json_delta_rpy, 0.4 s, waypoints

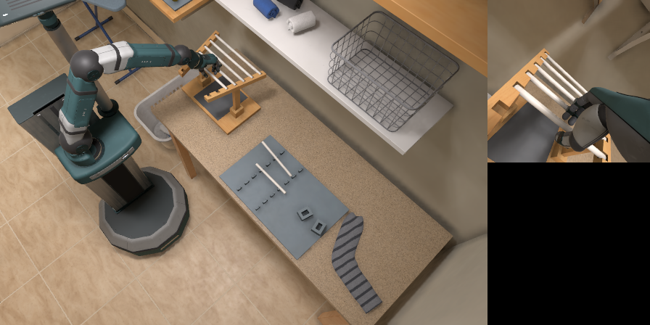R 96 607 249, 2 0 -100, 6 100 0, 24, tips 15 27 124, 21 66 126, 4 66 125. Base. Camera 980 88 1531, -33 25 -91, 65 76 -3

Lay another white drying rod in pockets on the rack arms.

{"arm": {"position": {"x": 0.6, "y": 0.2, "z": 34.7}, "rotation": {"roll": -0.2, "pitch": 0.1, "yaw": 0.0}, "grip": 0.27, "thumb": {"thumb_x": 0.1, "thumb_y": -0.2, "thumb_z": 0.2}, "index": {"index_x": -0.2, "index_y": 0.6, "index_z": 0.1}, "middle": {"middle_x": 0.0, "middle_y": 0.6, "middle_z": 0.0}}, "base": {"forward": -0.2, "left": 0.0, "turn_left": 0.0}}
